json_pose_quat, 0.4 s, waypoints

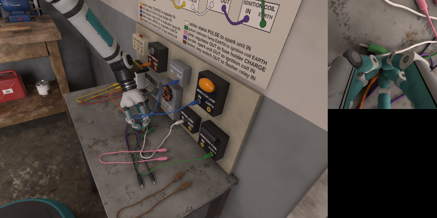R 602 -243 22, -4 -52 -86, -91 37 -18, 8, tips 0 -12 144, 9 -4 143, 5 7 143, -5 13 145, -11 -7 145. Base. Camera 216 -711 553, 59 55 -59, 71 -70 5
{"arm": {"position": [0.602, -0.243, 0.022], "rotation": [0.162, 0.519, -0.811, 0.215], "gripper": 0.008, "thumb": [0.000, -0.012, 0.144], "index": [0.009, -0.004, 0.143], "middle": [0.005, 0.007, 0.143], "ring": [-0.005, 0.013, 0.145], "little": [-0.011, -0.007, 0.145]}, "base": [0.000, 0.000, 0.000]}

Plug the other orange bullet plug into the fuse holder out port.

{"arm": {"position": [0.575, -0.174, 0.079], "rotation": [0.157, 0.590, -0.757, 0.231], "gripper": 0.000, "thumb": [0.000, -0.009, 0.142], "index": [0.004, -0.001, 0.140], "middle": [0.003, 0.004, 0.140], "ring": [-0.002, 0.003, 0.140], "little": [-0.004, -0.001, 0.140]}}
